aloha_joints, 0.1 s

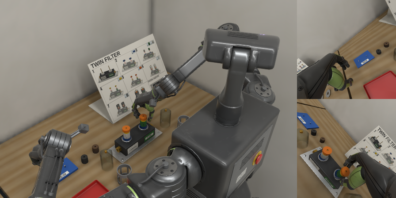R joints 107 42 -126 122 -134 51 -96, 459 -132 943, 0 0 -100, 96 27 0, 39, tips 14 20 124, 24 74 125, 6 74 126, -10 40 66, -21 40 59. L joints 84 79 -83 125 62 -67 51, 443 316 1024, 0 0 -100, -100 1 0, 35, tips 15 -22 124, 24 -72 125, 7 -72 126, -10 -40 66, -21 -39 60. Torso joints 456. Base. Camera -261 610 1862, 53 -57 -62, -73 -68 1
[1.474, 1.384, -1.443, 2.187, 1.083, -1.166, 0.886, 0.37, 0.015, -0.022, 0.124, 0.024, -0.072, 0.125, 0.007, -0.072, 0.126, -0.010, -0.040, 0.066, -0.021, -0.039, 0.060, 1.870, 0.741, -2.205, 2.125, -2.342, 0.885, -1.679, 0.41, 0.014, 0.020, 0.124, 0.024, 0.074, 0.125, 0.006, 0.074, 0.126, -0.010, 0.040, 0.066, -0.021, 0.040, 0.059, 0.456, 0.000, 0.000, 0.000]

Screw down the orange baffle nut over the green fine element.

[1.474, 1.385, -1.443, 2.186, 1.083, -1.165, 0.886, 0.37, 0.015, -0.021, 0.124, 0.024, -0.072, 0.125, 0.007, -0.072, 0.126, -0.010, -0.040, 0.066, -0.021, -0.039, 0.059, 1.949, 0.775, -2.317, 2.053, -2.173, 0.545, -2.134, 0.41, 0.015, 0.020, 0.124, 0.024, 0.074, 0.126, 0.006, 0.074, 0.126, -0.010, 0.040, 0.066, -0.021, 0.040, 0.059, 0.456, 0.000, 0.000, 0.000]
